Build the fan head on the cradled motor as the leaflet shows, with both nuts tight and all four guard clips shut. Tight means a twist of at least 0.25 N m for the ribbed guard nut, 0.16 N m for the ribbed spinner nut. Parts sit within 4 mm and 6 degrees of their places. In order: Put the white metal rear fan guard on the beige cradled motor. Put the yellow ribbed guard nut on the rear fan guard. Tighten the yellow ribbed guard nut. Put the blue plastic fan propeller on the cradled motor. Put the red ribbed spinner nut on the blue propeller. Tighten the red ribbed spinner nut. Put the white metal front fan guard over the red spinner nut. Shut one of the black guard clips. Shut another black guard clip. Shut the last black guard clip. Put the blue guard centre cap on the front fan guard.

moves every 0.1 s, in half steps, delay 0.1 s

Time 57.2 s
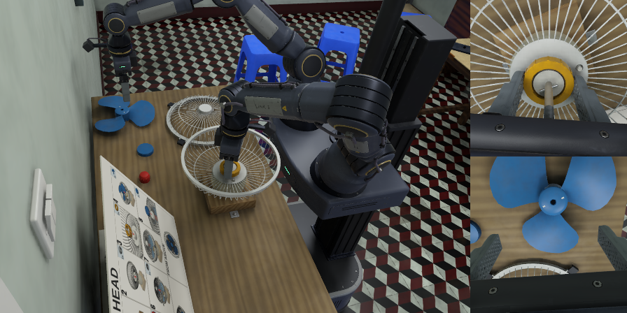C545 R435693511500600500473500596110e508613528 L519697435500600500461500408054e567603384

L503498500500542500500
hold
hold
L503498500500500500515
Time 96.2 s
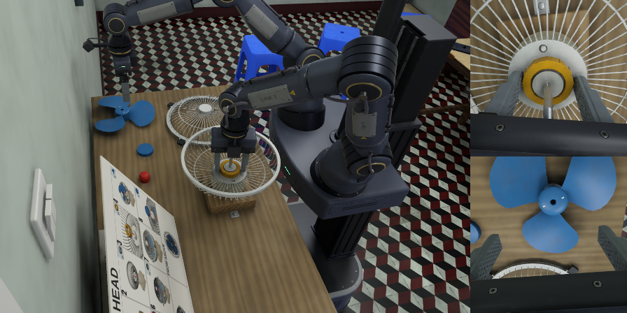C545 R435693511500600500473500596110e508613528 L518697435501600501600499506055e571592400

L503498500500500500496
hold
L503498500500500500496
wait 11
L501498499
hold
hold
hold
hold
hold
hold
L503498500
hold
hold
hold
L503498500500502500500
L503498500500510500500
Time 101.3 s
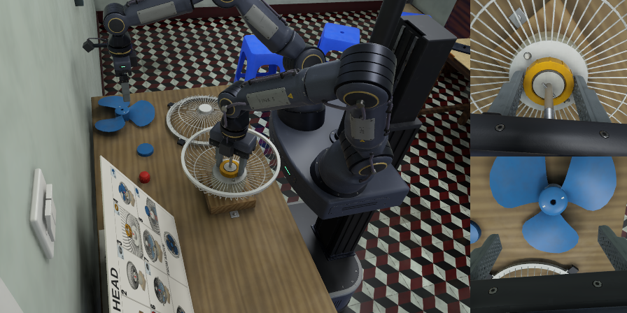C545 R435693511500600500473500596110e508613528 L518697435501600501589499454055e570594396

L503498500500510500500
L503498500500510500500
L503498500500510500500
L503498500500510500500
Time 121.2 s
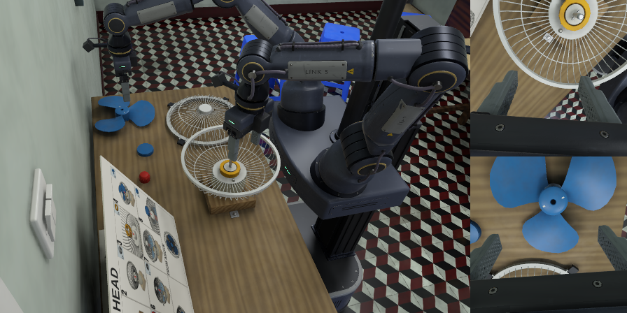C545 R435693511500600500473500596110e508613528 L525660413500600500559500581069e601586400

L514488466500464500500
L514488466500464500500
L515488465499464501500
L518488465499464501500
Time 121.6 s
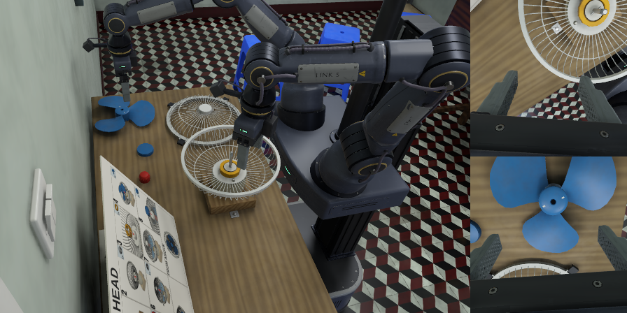C545 R435693511500600500473500596110e508613528 L527658407500600500538500592069e605586401

L520490466500464500500
L518490465500464500500
L520490463499464499500
L518492465499464499500
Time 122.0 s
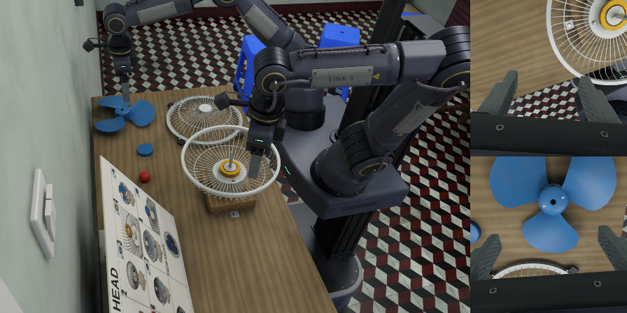C545 R435693511500600500473500596110e508613528 L531656398500600500510500600069e609586402

L518494465500464500500
L520496463500464500500
L520498466500468500500
L517498474500474500500
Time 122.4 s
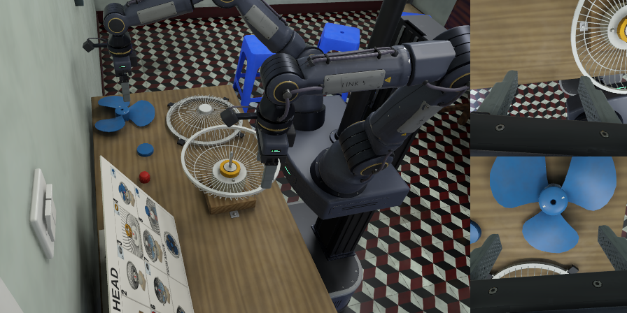C545 R435693511500600500473500596110e508613528 L535656391500600500484500599069e612586403

L514498480500480500500
L510498487500486500500
L507500493
hold
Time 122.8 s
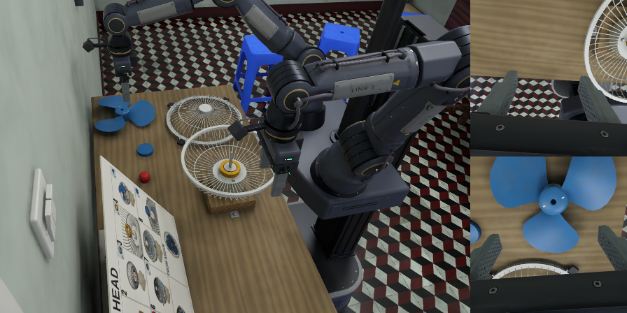C545 R435693511500600500473500596110e508613528 L537655388500600500474500596069e613586403

hold
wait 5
R501502501500498500486
R499508501500496500473
R497518503500492500500
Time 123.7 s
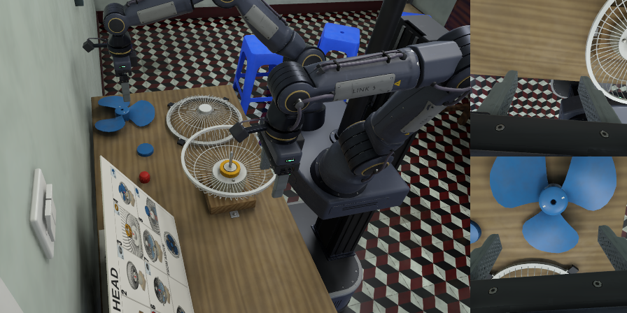C545 R434694511500600500471500596110e508614528 L537656388500600500474500597069e613586403

R494526503500488500460
R493536504500482500460
R492544506500480500466
R492550506500478500500
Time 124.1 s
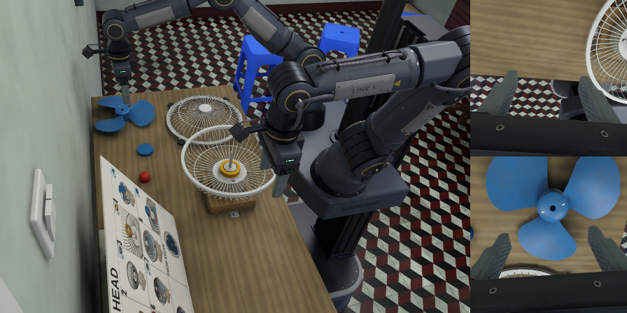C545 R433700512501600500462500593073e505618529 L537656388500600500474500597069e613586403

R490550504499478501500
R493542504499480501500
R494532503500484500500
R497520503500490500500
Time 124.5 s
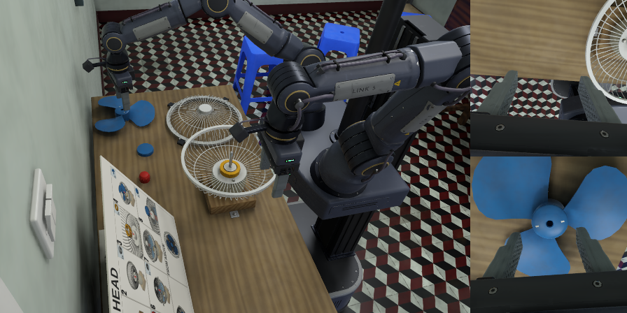C545 R431709513500600500449500586061e502623529 L537656388500600500474500597069e613586403

R499512501500494500500
R501506501
hold
hold
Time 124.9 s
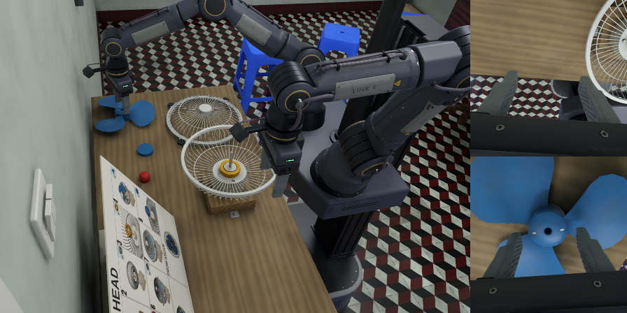C545 R430712513501600500445500584061e501624529 L537656388500600500474500597069e613586403

hold
R500500500
R500504500500500503500
R501510501
R503510503
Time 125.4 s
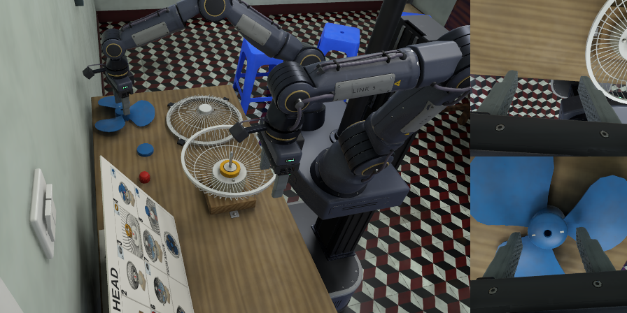C545 R430713513500600500445500584061e501624529 L537656388500600500474500597069e613586403

R501512501
R503510500
R501508499
R500504500
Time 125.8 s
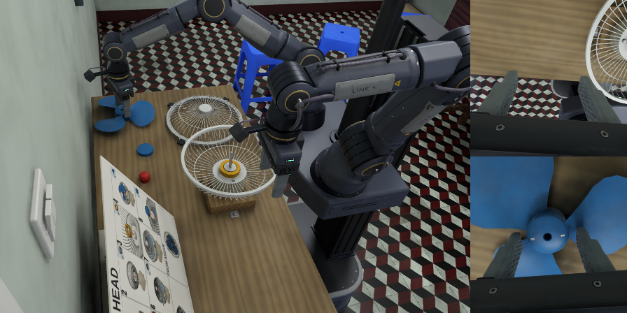C545 R430716513500600500446500584061e500625529 L537656388500600500474500597069e613586403

R500502500
hold
hold
R503500500500498500467
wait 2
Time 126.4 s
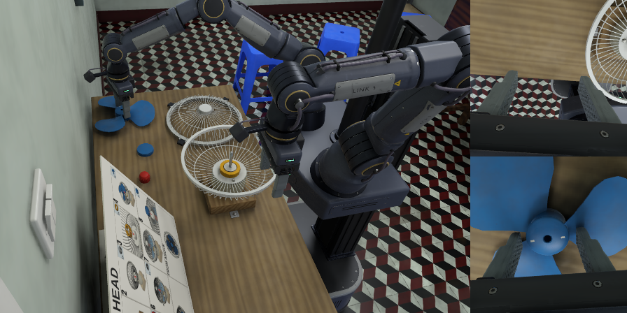C545 R430716513499600500445499583060e500626529 L537656388500600500474500597069e613586403

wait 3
R501500501
hold
hold
R501492501
R501482501
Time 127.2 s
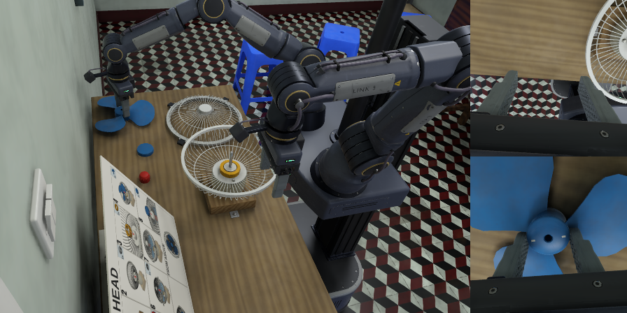C545 R430716513500600500445500583046e500626529 L537656388500600500474500597069e613586403

R504464499
R508450497
R513436496
R518428493500502500500
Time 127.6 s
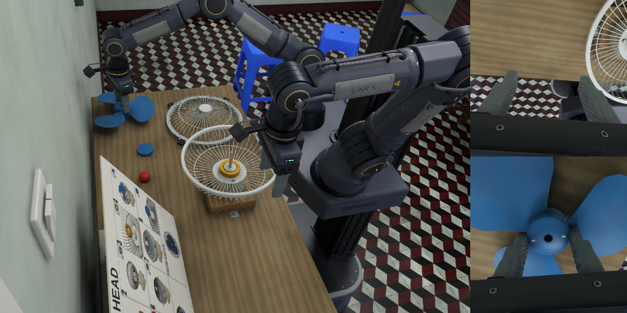C545 R431709512499600500445499583046e503621530 L537656388500600500474500597069e613586403

R524426487500504500500
R530430482500506500500
R538434473500508500500
R545436466499508499500
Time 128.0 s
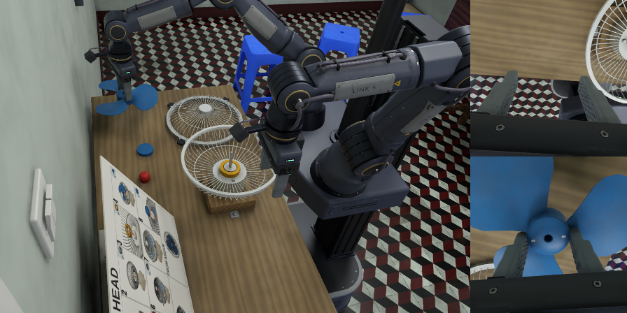C545 R437693508499600500448499586046e510611529 L537656388500600500474500597069e613586403

R551442457499508499500
R552448453500506500500
R558452447500506500500
R559456449501508499500
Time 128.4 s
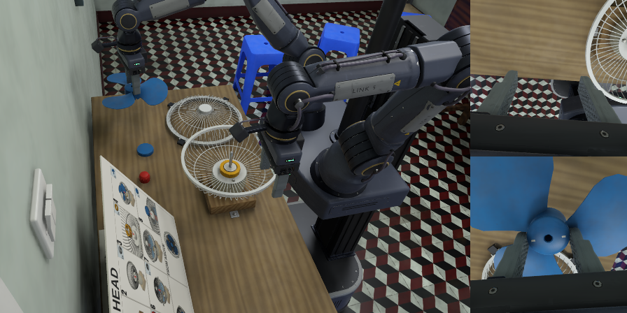C545 R448682499499600500453499588046e518602527 L537656388500600500474500597069e613586403

R561464447500508497500
R561470445499508499500
R558476447500506500500
R556480449500506500500
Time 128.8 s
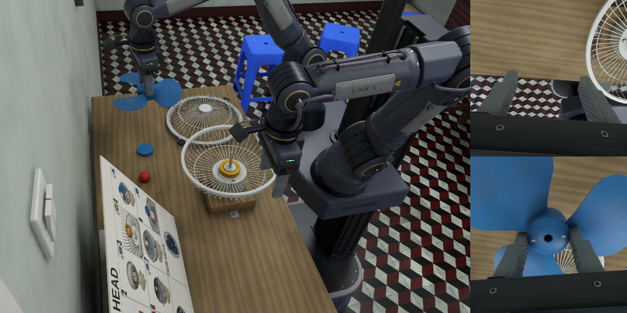C545 R458676489500600500457500591046e526596525 L537656388500600500474500597069e613586403

R558482450500506500500
R562482449499506499500
R563482450499506499500
R563484447500506500500
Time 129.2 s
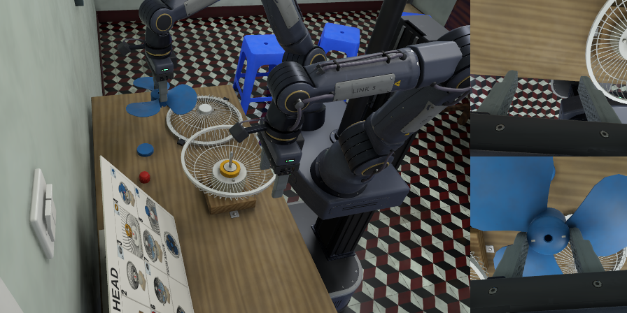C545 R472672477500600500462500593046e532593523 L537656388500600500474500597069e613586403

R565486446500506500500
R563488445500506500500
R563490447500506500500
R563490447500504500500
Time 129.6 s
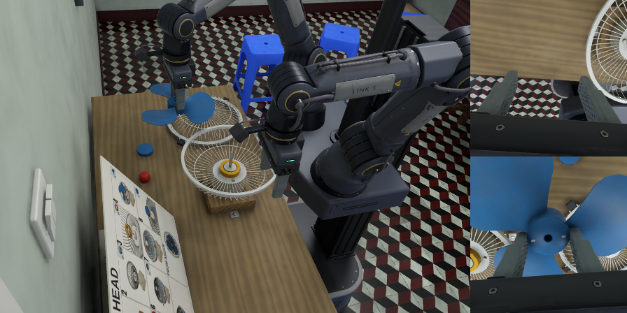C545 R483670466500600501466499594046e537590520 L537656388500600500474500597069e613586403

R566492445499504499500
R566494445499506499500
R566494445500506500500
R565492446500506500500
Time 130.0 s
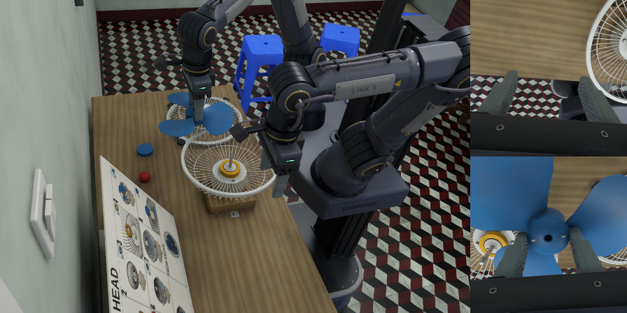C545 R499669453500600501470500595046e541589515 L537656387500600500474500597069e613586403

R565494446500506500500
R563500445499506501500
R570506440499508501500
R575510442500510500500
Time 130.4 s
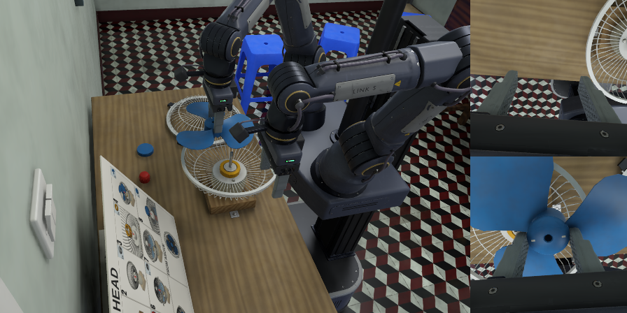C545 R510669443499600500474500597046e545588509 L537656387500600500474500597069e613586403

R555512459500508500500
R531512477499506499500
R513512493
R506512500
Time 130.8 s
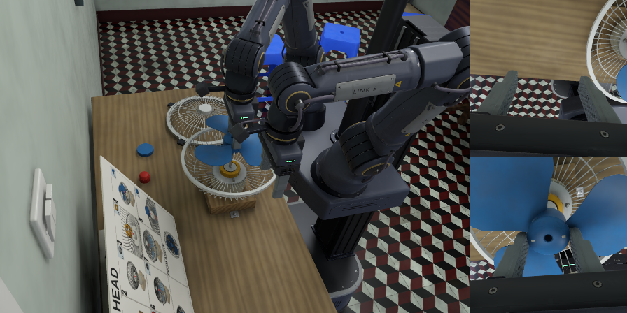C545 R520672435500600500479500598046e547589504 L537656387500600500474500597069e613586403

hold
hold
R500498503
hold
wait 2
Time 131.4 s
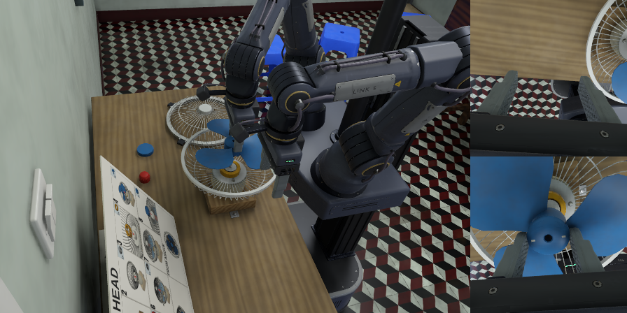C545 R520673435500600500479500598046e546589504 L537656387500600500474500597069e613586403

hold
R501498504
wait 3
R500500503500500503500
R497502503
R496502504500498500500
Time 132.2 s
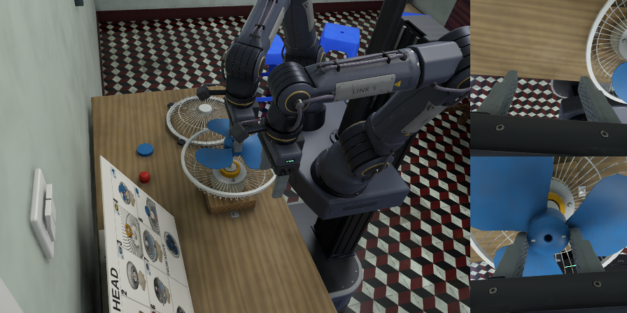C545 R520673435499600500479499598046e547589504 L537656387500600500474500597069e613586403

R497502503500498500500
R500504503
R500504503
R500504503
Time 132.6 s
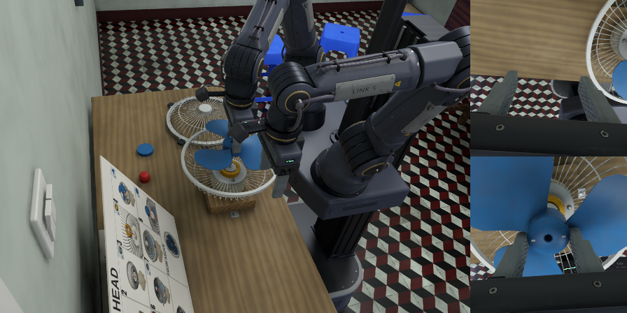C545 R519674435499600500478499598046e546589504 L537656387500600500474500597069e613586403

R501506501
R503508503
R500508503
R500508503
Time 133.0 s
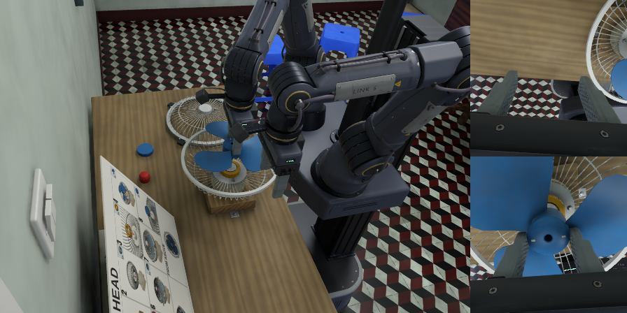C545 R519676435500600501478499598046e546589503 L537656387500600500474500597069e613586403

R500508503
R500510503 L501498504
R500510503
R500508503
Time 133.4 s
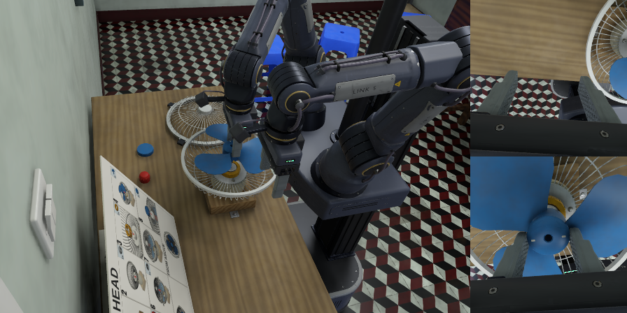C545 R519678435500600500478499598046e545590503 L537656388500600500474500596069e613586403

R500510503
R500510503
R499510501
R499510501
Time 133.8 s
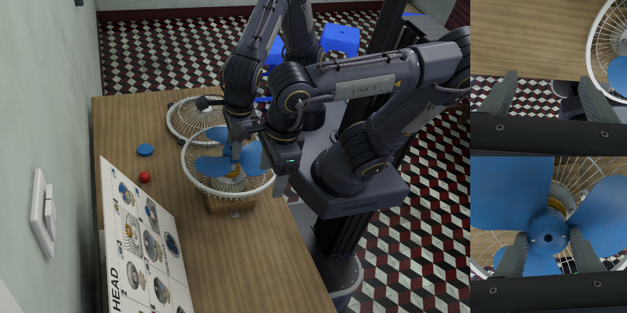C545 R519681435500600501478499598046e545590502 L537656388500600500474500597069e613586403

R501498501500500500500
R500492503
hold
hold
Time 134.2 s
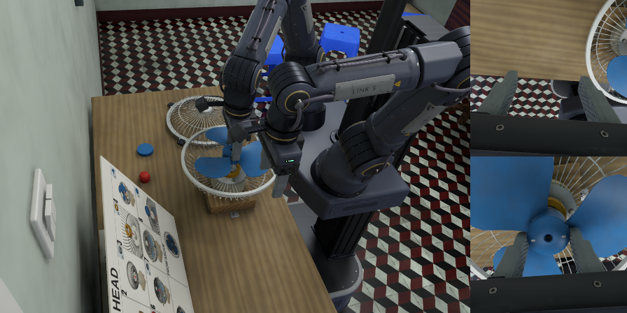C545 R519681435500600501478499598046e545590502 L537656388500600500474500597069e613586403

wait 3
R499498501
R499500501
R500504503
R501506501
R501508501
R500508503
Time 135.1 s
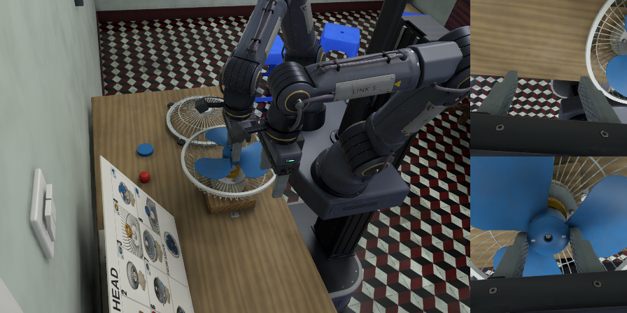C545 R519682435500600501478499598046e545591501 L537656388500600500474500597069e613586403

R500510503499500501500
R500512503
R500512503
R500510503
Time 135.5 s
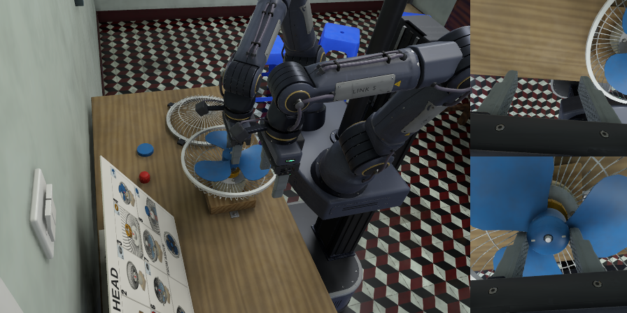C545 R519685435500600500478500598046e544591501 L537656388500600500474500597069e613586403

R500508503
R500506503
R500506503
R500506503
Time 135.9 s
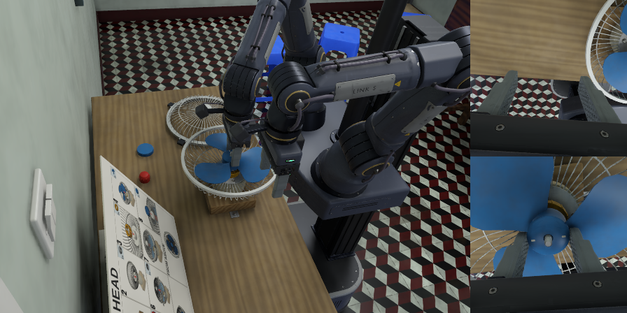C545 R519686435499600500478500598046e544591500 L537656388500600500474500597069e613586403

R500506503
R500504503
R500504503
R501498501
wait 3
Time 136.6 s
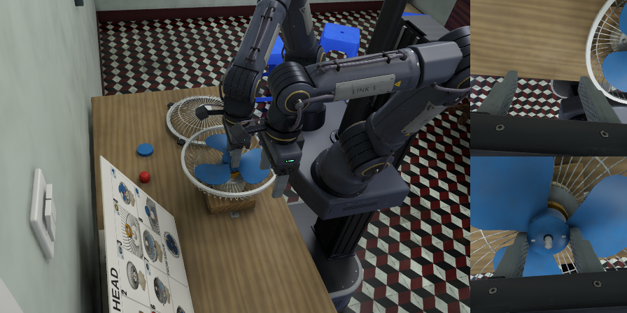C545 R519687435500600500478500598046e544591500 L537656388500600500474500597069e613586403

R500498503
hold
R500498503500500500515
R500498503500500500512
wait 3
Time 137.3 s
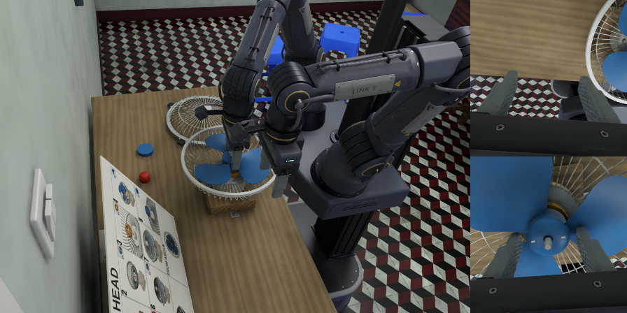C545 R519687435500600500478499598061e544591500 L537656388500600500474500597069e613586403

R501494501
R501486501
R503474500500500500507
R503462500
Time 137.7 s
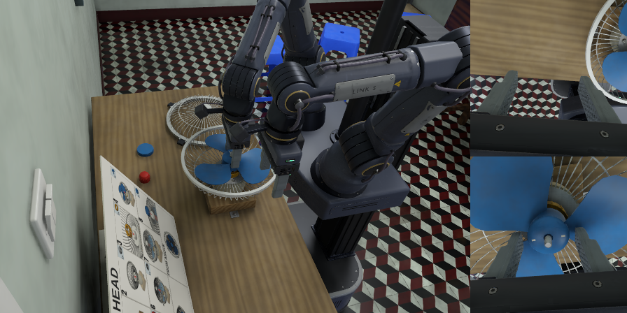C545 R519685435500600501478499598058e544591501 L537656388500600500474500597069e613586403

R500454500
R500454503
R500466503
R501484501
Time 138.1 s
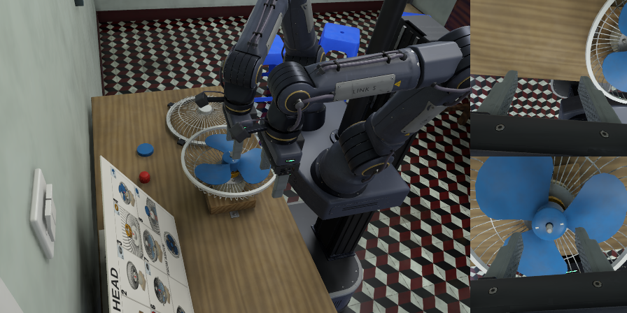C545 R519676435500600500478499598058e546590503 L537656388500600500474500597069e613586403

hold
hold
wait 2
R500498508 L496498507500498500503
R499496516 L489498511500498500496
